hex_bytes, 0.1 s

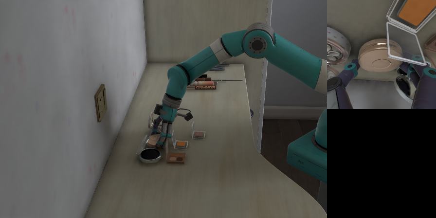R -51 727 1178, -38 91 -17, 32 -4 -95, 64, tips 0 -41 122, 10 39 123, -10 37 123. Camera 750, -2 46 89, 100 4 0

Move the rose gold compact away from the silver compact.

7B680875D80080080089A800800800800800800800800800
